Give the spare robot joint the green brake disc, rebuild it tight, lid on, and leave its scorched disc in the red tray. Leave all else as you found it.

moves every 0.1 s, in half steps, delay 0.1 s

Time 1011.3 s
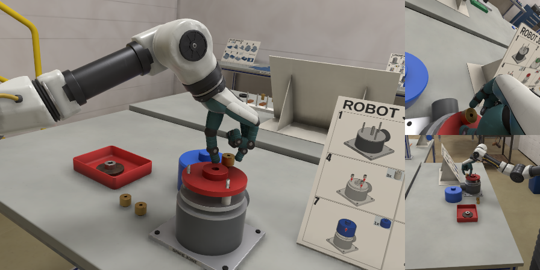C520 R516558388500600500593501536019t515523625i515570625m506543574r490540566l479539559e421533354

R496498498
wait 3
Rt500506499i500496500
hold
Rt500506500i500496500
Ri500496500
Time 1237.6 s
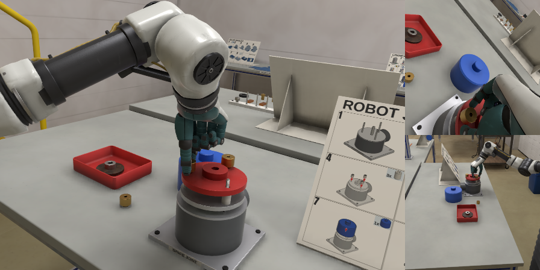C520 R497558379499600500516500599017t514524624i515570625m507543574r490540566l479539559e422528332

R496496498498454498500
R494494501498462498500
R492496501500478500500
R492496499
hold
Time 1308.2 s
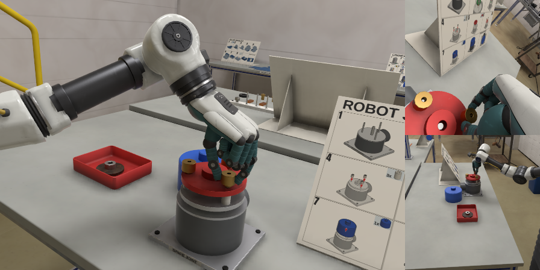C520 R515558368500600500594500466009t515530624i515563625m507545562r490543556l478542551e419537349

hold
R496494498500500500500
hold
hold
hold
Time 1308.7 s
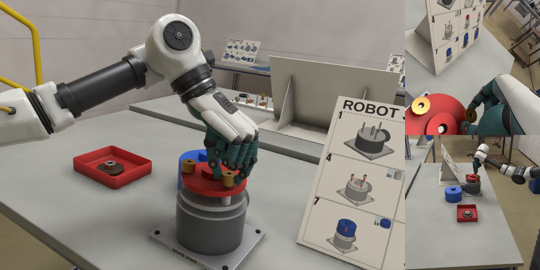C520 R515558368500600500592500460009t516530624i515563625m507545562r490543556l478542551e419536351

R496494498500500500500
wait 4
R496496498t500504499i501494499
Rt499500500i500499500
Rt500498500i500502500
Rt500496500i500504500
R496496500
hold
Rt500498500i500502500m500499505r500500503l501498503
Rm500499506r500499503l500499503
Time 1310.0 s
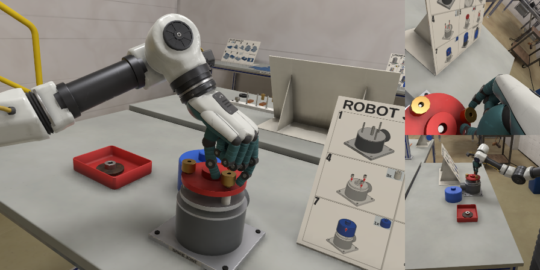C520 R515558368500600500592500460016t515526624i516568625m507545562r490543556l478542551e419536351

Rt500498501m500501507r500498507l500499504
R496498500m500500506r500499503l500499502
R498498500500478500500m500499505l501498504
R498498500500440500500m500499504r500500502
R498496496500410500500l501500504
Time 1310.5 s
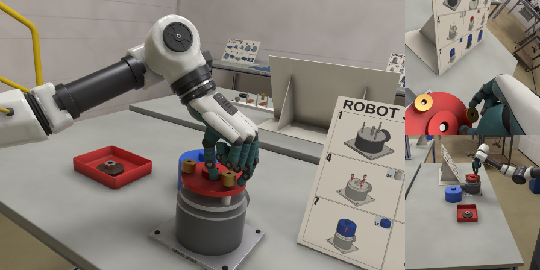C520 R515558368500600500595501469018t515524625i516569625m507543572r490541561l478539557e419537350

R494494497500398500500l501500502
R494494499500398500500r500500502
R496494500502404500500r500500502
R496494500502410500500
R498494500502420500500
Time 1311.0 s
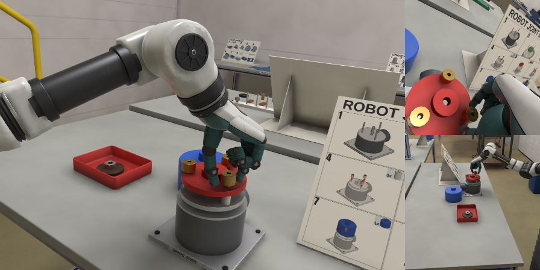C520 R514558368499600499587501549018t515524625i516569625m507544574r490541565l479539559e420532331

R498494500502430500500
R496496500502440500500
R494496501502460498500
hold
hold
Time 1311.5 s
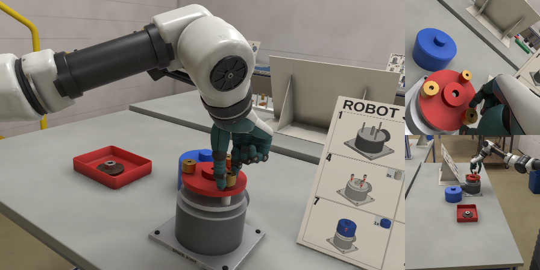C520 R514558369500600500553500585018t515524625i516569625m507544574r490541565l479539559e425522339

hold
Rt500502500
Rt500506500i500495500
hold
Rt500505500
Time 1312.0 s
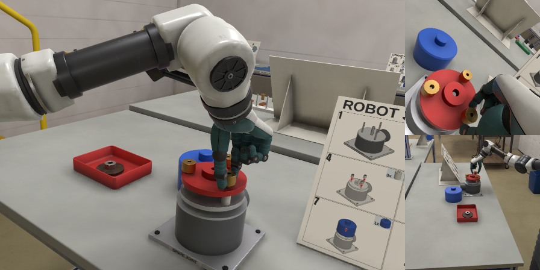C520 R514558368500600500553500585014t515527625i516567625m507544574r490541565l479539559e425522339

Rt500503499i500497499
Rt500508498i500492498m500500498r500500499l500500499
Rt501513496i502488496m500500497r500500497l500500497
Rt501514496i502487496m500500497l501500497
Rt501514496i502487496m500500497r500500497
Rm500500497r500500497l501501497
Rm500500497
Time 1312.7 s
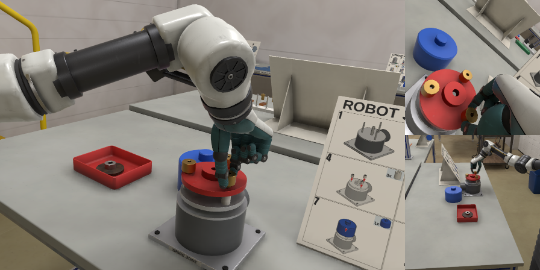C520 R514558368500600500553500585008t515530624i516563625m507544570r490541562l479539556e425522339

R494494499500516500500m500500497r500500497
R494494499498542500500m500500497r500501497l500500498
R494494499500560500500
R494494501500572500500t502514496m500500497r500501498l500501498
R494494501500580500500
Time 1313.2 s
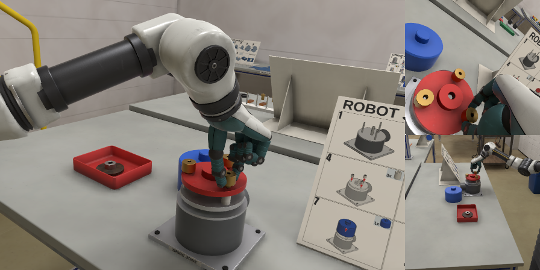C520 R514558368500600499575501566008t514531624i516564625m507544566r490541558l479540553e422528332

R494494501500590500500
R496496500500596500500m500501498r499501499l500501499
R496496500500600500500
R496496500500604500500
R496496500500592498500
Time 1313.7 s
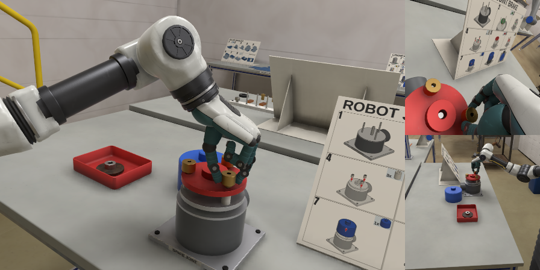C520 R515558368499600500600501492009t515531624i516564625m507545562r490542556l478542551e419537338

R496494500498558500500
R496494500498522500500
hold
hold
hold
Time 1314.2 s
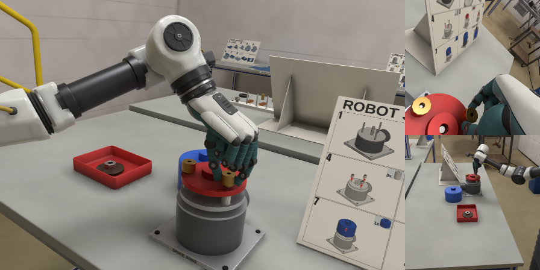C520 R515558368500600500591500459009t515531624i516564625m507545562r489542556l478542551e419537352

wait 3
Rt502509498i501492498
Rt500502500i500498500
Rt500498500i500502500
Rt500497500i500503500
Rt500496500i500504500
Ri500503500
Rt500496500m500499504r500500502l500499501
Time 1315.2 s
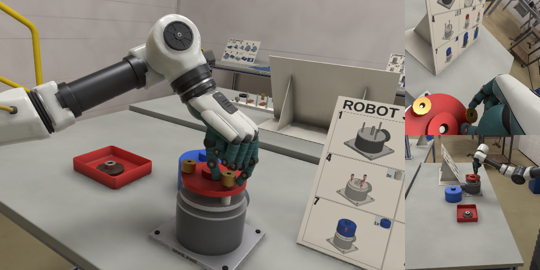C520 R515558368500600500591500459015t514527624i515568625m507545562r489542556l478542551e419536352

Rm500499506r500498506l501498505
Rl500499504
Ri500501500m499500506r500499503l500499503
Rt501500500m499500506r500500502l500500502
Rm500500502r500500502
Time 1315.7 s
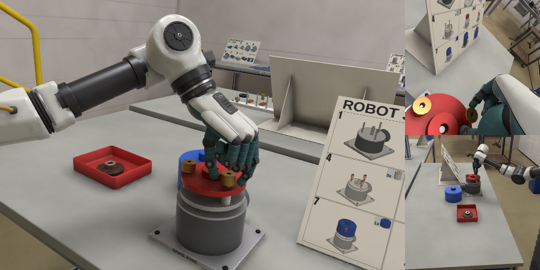C520 R515558368500600500591500459018t514524624i515570625m506544570r490541562l478540556e419536352

R498494500500488500500m500500502l500500502
R498494500500452500500m500500502r500500502
R498494498500418500500r500500502l500500502
R497494494500400500500
R496494496502398500500
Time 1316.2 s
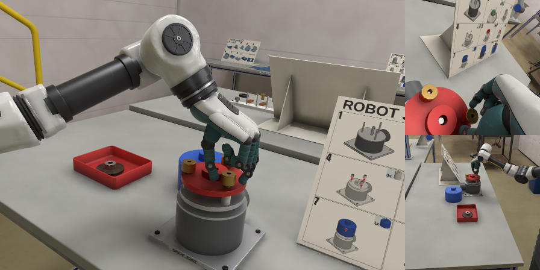C520 R515558369499600499600501495018t515524624i515570625m506543574r490540565l478540558e419537343

R496494500502402500500
R496494502502408500500l501499501
R498492502502416500500
R498492500502428500500
R496494498502434500500
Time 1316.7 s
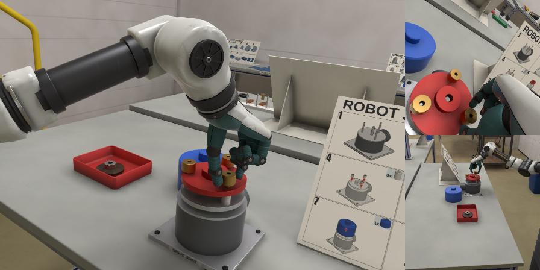C520 R515557369499600499574501567018t515524624i515570625m506543574r490540566l479539560e422529332

R494496501502452500500
hold
R492496501500494498500
hold
hold
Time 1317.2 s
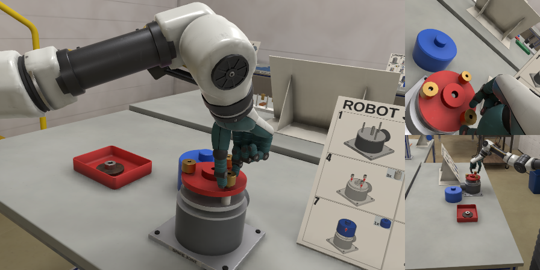C520 R514558369500600500553500585018t515524624i515570625m506543574r490540566l479539560e426521340

hold
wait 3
R492496499
hold
R494496499
hold
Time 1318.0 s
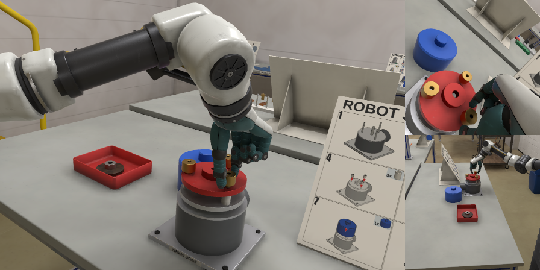C520 R514558369500600500553500585018t515524624i515570625m506543574r490540566l479539560e425522339

hold
Rt500505500i500496500
hold
Rt500505500i500496500
Rt500499500i500495500
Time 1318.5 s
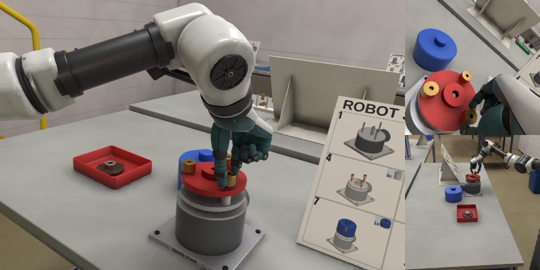C520 R514558369500600500553500585014t515527625i516568625m506543574r490540566l479539560e425522339

Rt500503499i500498499
Rt500508498i500494498m500500498r500500498l500501498
Rt501514497i501490497m500500497r500500497l501500497
Rt501514496i501489497m500500497
R494496501500500500500t502514496i502489497m500500497r500500497l501500497
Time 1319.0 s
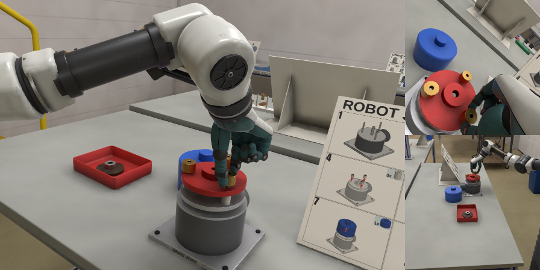C520 R514558369500600500553500585010t515529624i516563625m506544572r490540563l479539558e425522339

Rt502515496m500500497r500500497
Ri502489497m500500497l500500498
Rt501514496m500500497r500501497l500500498
R494496501500508500500m500500497l500500498
R496496498500530500500
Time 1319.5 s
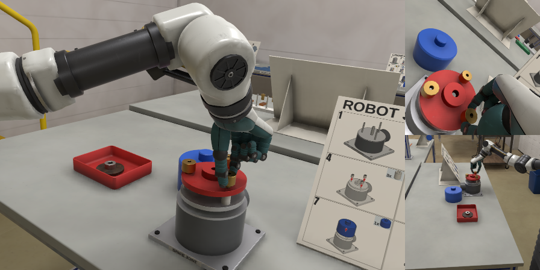C520 R514558369500600500553500585009t515529624i516563625m506544567r490541560l479539554e425522339

R494496499500554500500t502514496m500500497r500501497l500501498
R494496499500568500500
R494496501500576500500
R496496500500584500500i501488496m500501498r500501499l500501499
R496496500500594500500
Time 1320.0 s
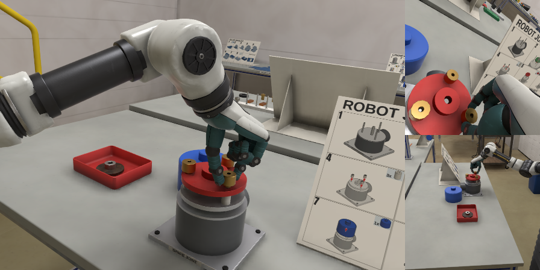C520 R514558369499600500588501548009t514530624i516564625m506544564r490542557l479540552e421530330

R496498500500600500500
R496498500500604500500
R496498500498602500500
R496496500498572500500
R496496500498534500500
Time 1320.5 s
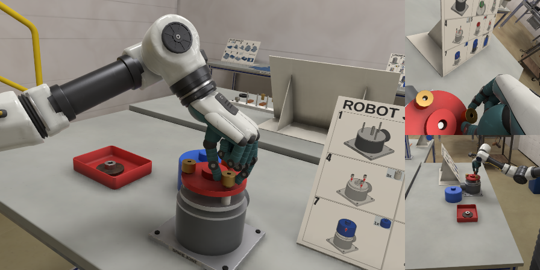C520 R515558368500600501594500466010t515530624i516563625m506545562r490543556l478541551e419537347

hold
hold
hold
hold
hold
R498498498
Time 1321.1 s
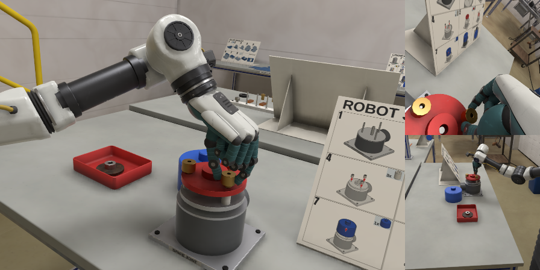C520 R515558368500600500591500459010t515530624i516563625m506545562r490543556l478541551e419536352

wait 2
Rt502512497i501490497l500501500
Rt501505499i501496499
Rt500499500i500501500l500499500
Rt500497500i500503500l500499500
Rt500497500i500504500
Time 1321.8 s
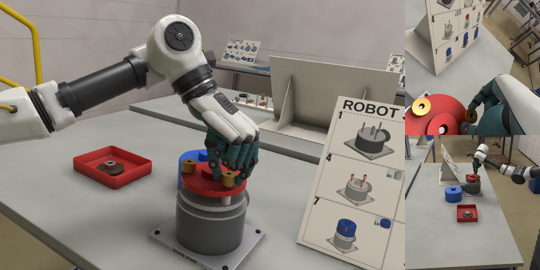C520 R515558368500600500591500459011t515528624i516564625m506545562r490543556l478542551e419536352

hold
Ri500501500
Rt500498500m500499503r500499502l501500501
Ri500501500m500499507r500499504l501499505
Ri500502501m500498507l500499504
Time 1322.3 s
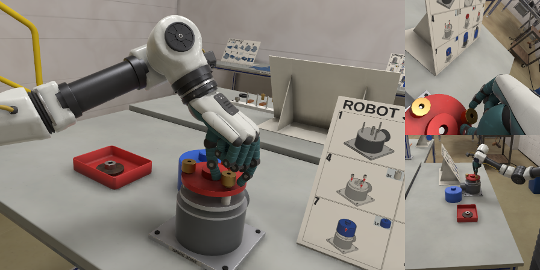C520 R515558368500600500591500459016t515525624i515567625m506544564r490542557l478541552e419536352

R496496500500498500500m500499507r500499506l500499503
R496496498500468500500m500500502l501498503
R498494498500430500500m500500502r500499505l501499503
R498494496500404500500m500500502r500500502
R496494498500396500500r500500502
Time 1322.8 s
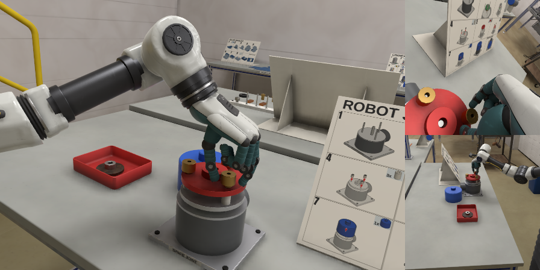C520 R515558368499600499599501488017t515524624i516570626m506543571r490540565l479538558e419537345

R494494501502398500500l500500501
R496492500502404500500i499500500m500501501l500500501
R496492500502414500500m500501501
R498492500502422500500
R496494500502430500500
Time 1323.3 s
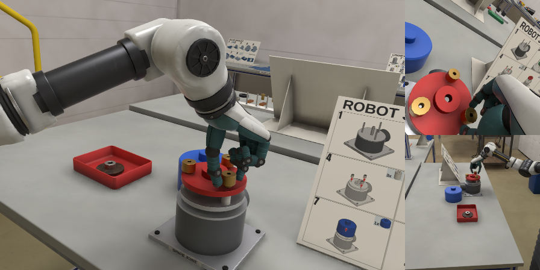C520 R514558368499600499577501564018t515524624i515570626m507543573r490541566l479539559e422530332

R496494500502444500500
R494496501500468500500
R494494501500488500500
R492496499
hold
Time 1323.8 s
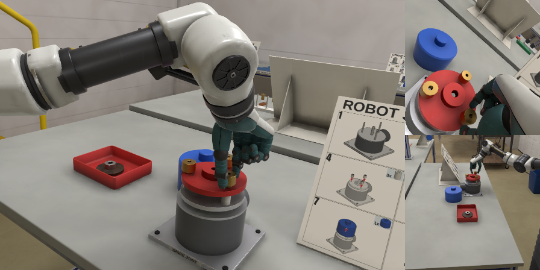C520 R515558369499600500553501585018t515524624i515570626m507543574r490541566l479539559e426520341

hold
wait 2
R494494501
R492494501
hold
hold
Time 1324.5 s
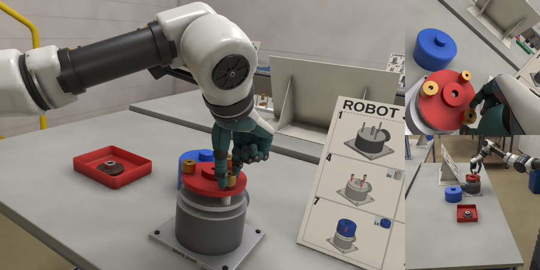C520 R514558369499600500553501585018t515524624i515570626m507543574r490541566l479539559e426521340

hold
Rt500504500i500494500
hold
Rt500504500i500494500
Rt500504500
Rt500504499i501494498
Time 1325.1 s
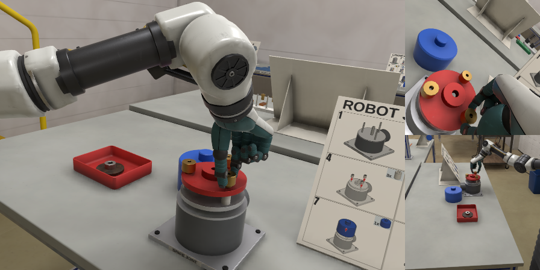C520 R514558369499600499553501585012t515527624i515565626m507543574r490541566l479539559e426521340

Rt501509498i502489497m500500497r500500497l500501498
Rt501513496i502485495l501501497
Rm500500497r500500497
Rt501514496i502485495m500500497r500500497l501501498
Rm500500497r500500497l500500498
Rm500500497l500500498
Rm500500497r500500497l500500498
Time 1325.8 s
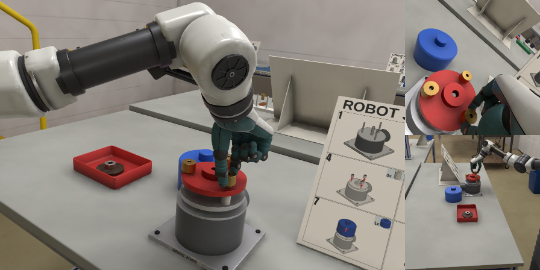C520 R514558369499600499553501585010t515528624i515563625m507544569r490541561l479540555e426521340

R494494499500510498500
R494494499500534498500i502486496m500500497r500501497l500501498
R494496499500554500500
R494496499500568500500
R494496499500578500500t503513497m500501498r499501498l500501499
